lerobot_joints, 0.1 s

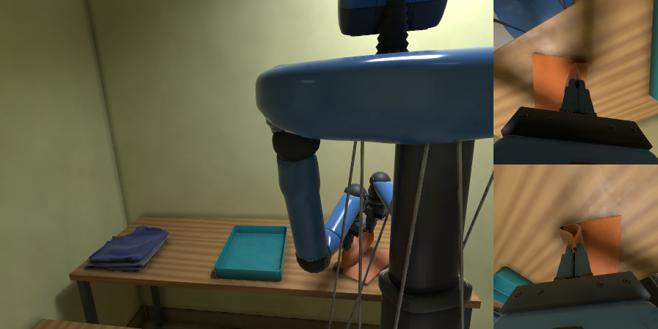R joints 6 1 113 6 -107 -126, 455 -231 113, 12 10 -99, -84 -52 -15, 7. L joints -52 6 108 -10 -111 -9, 348 -68 119, 14 7 -99, 83 53 16, 5. Torso joints 719. Base. Camera -632 461 746, 95 -16 -25, -18 -98 -7
{"right_j1.pos": 5.9, "right_j2.pos": 1.0, "right_j3.pos": 112.6, "right_j4.pos": 6.5, "right_j5.pos": -106.9, "right_j6.pos": -125.8, "right_grip.pos": 7, "left_j1.pos": -51.7, "left_j2.pos": 6.0, "left_j3.pos": 107.6, "left_j4.pos": -9.6, "left_j5.pos": -111.5, "left_j6.pos": -9.4, "left_grip.pos": 5, "t1.pos": 719.1, "forward.pos": 0.0, "left.pos": 0.0, "turn_left.pos": 0.0}

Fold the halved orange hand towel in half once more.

{"right_j1.pos": 6.1, "right_j2.pos": 0.9, "right_j3.pos": 112.7, "right_j4.pos": 6.5, "right_j5.pos": -106.9, "right_j6.pos": -126.0, "right_grip.pos": 1, "left_j1.pos": -51.7, "left_j2.pos": 5.9, "left_j3.pos": 107.8, "left_j4.pos": -9.7, "left_j5.pos": -111.5, "left_j6.pos": -9.5, "left_grip.pos": 0, "t1.pos": 744.5, "forward.pos": 0.2, "left.pos": 0.1, "turn_left.pos": 0.0}
